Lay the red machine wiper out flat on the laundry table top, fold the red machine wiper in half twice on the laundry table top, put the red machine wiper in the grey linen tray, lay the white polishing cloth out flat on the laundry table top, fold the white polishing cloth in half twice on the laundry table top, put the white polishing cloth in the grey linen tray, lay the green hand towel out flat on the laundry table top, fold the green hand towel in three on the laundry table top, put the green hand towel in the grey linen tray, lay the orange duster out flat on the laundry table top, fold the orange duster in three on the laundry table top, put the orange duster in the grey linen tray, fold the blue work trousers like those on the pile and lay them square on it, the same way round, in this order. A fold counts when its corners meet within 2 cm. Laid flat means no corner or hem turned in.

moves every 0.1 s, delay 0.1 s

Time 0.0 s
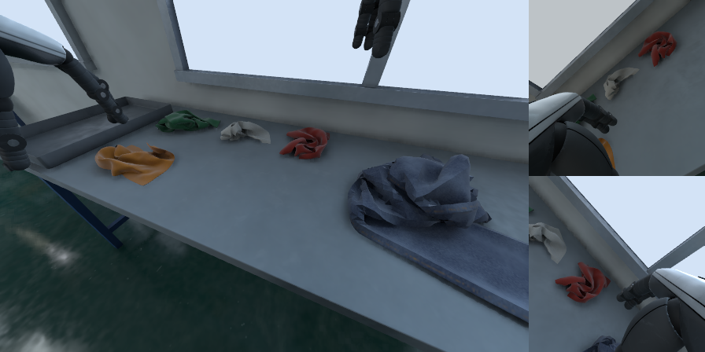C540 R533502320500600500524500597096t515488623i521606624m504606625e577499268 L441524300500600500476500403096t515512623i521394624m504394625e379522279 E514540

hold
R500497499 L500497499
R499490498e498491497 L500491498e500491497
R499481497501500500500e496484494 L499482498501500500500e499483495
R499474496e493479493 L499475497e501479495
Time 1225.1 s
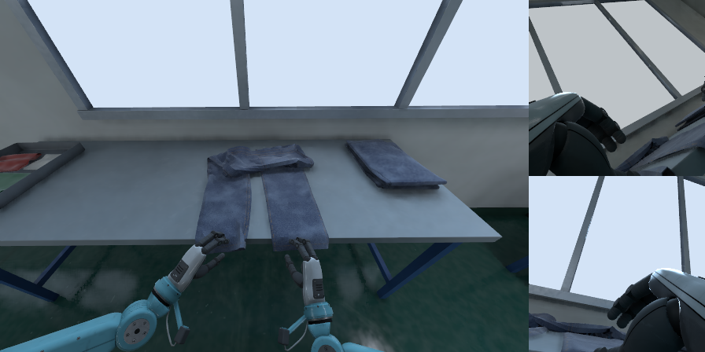C540 R519624313462537585532419550036t515521624i521572626m504572626e596606241 L469620313556552564478585451036t515478624i522428625m504427625e380586238 E500540

hold
hold
hold
hold
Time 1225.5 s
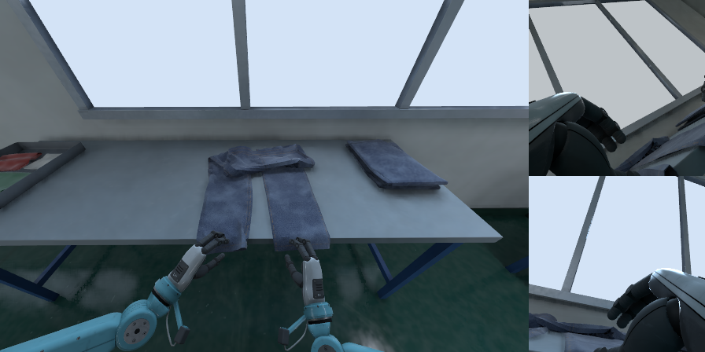C540 R519624313462537585532419550036t515521624i521572626m504572626e596606241 L470620313556552564478585451036t515478624i522428625m504427625e380586238 E500540

R506499500500497498500 L499502499498496494500t500501500
R513499499500495497500i500501500 L499503498497492488500i500499500m500499500
R516498499500494496500 L500504497496490485500
R515498500500493496500 L499504497496490485500t500501500
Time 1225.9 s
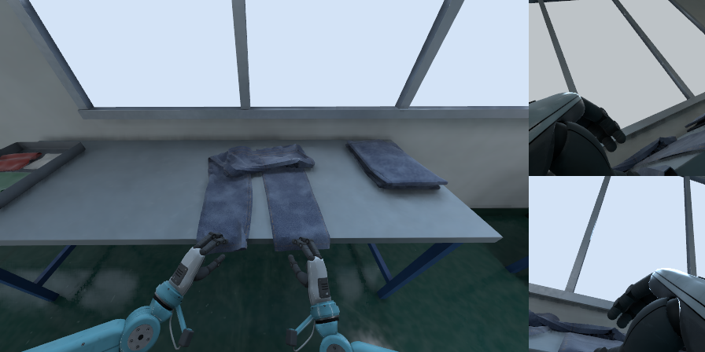C540 R522624313459538583527419551036t515521624i521572626m504572626e600604241 L469620312557547567491585448037t515479624i522427625m504427625e382588237 E500540

R515498501500493496500 L499505497495490485500
R515499500500494497500t500499500m500501500 L500504497495491485500t500501500i500499500m500499500
R515499500501494497500 L500504497496490485500t500501500
R515499500501493496500 L500504497496490485500t500501500
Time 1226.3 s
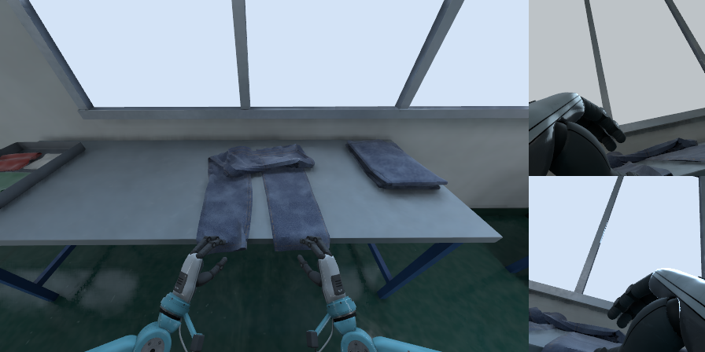C540 R529623313453540579518417553037t515521624i521573626m504573626e609597241 L469622311557539572517580443039t515480624i522426625m504426625e387594233 E500540

R515499501500493496500 L500504497496490485500t500501500
R515498501500494496500i500501500 L500503498496490485500t500501500i500499500m500499500
R515498501500494497500 L500504497496490485500
R515498500500493497500 L500504497496491485500t500501500e515511494
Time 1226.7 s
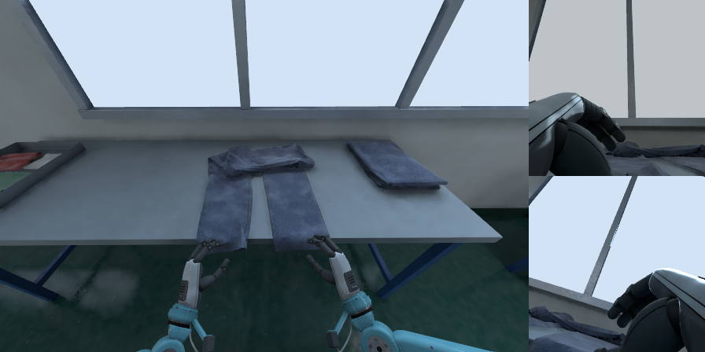C540 R535622313449543574508416554038t515520624i521573626m504573626e616590241 L469623310554531578542570443040t515481624i522425625m504425625e393600229 E500540

R515499500501493496500 L500504497496491485500e515510495
R515499500501494496500t500499500m500501500 L500504498495490485500t500501500i499499500m500499500
R515499500500494496500 L500504497495490485500
R516498501500494496500 L500503497496490486500t500501500i500499500
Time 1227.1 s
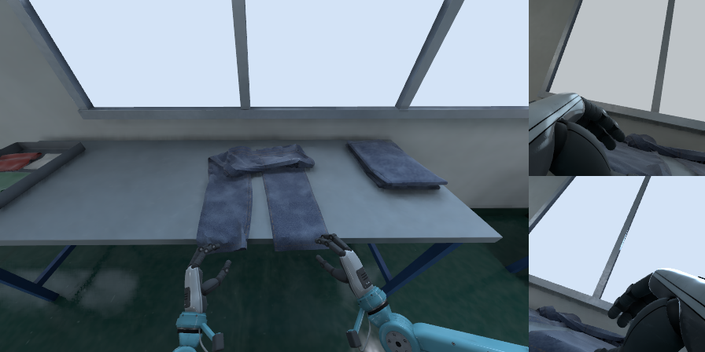C540 R541622313444545569498416554039t515520624i521574626m504574626e621582241 L469625309549525583564554446042t515481624i521425625m504424625e400605226 E500540

R515498502500493496500 L500503497496490486500
R515499501500493496500 L500503498496490485500t500501500
R515499501500494497500 L501503497496490485500
R514499501500494497500 L501503497496491485500t500501500i500499500m500499500
